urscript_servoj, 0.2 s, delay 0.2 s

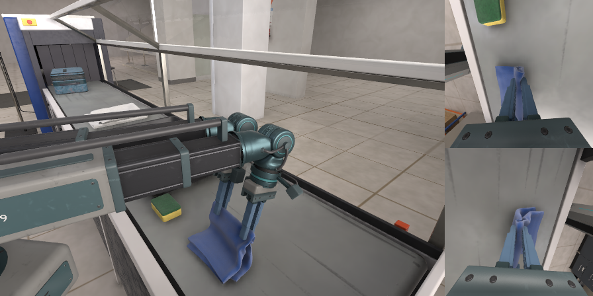R joints 56 95 91 -3 -107 -103, 331 -604 81, -22 22 -95, -69 65 31, 12. L joints -61 222 228 5 -107 -71, 411 -526 81, -21 21 -95, 69 -65 -30, 10. Torso joints 570. Camera -139 -611 529, 90 13 -42, 13 -99 -1
servoj([0.9693, 0.095, 0.091, -0.0595, -1.8748, -1.7901]) # right
rq_move(216) # right
servoj([-1.0655, 0.222, 0.228, 0.0896, -1.8623, -1.2479]) # left
rq_move(223) # left
set_torso([0.570])

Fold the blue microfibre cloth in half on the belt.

servoj([0.9677, 0.099, 0.094, -0.0594, -1.8756, -1.7887]) # right
rq_move(228) # right
servoj([-1.0630, 0.225, 0.231, 0.0885, -1.8624, -1.2511]) # left
rq_move(232) # left
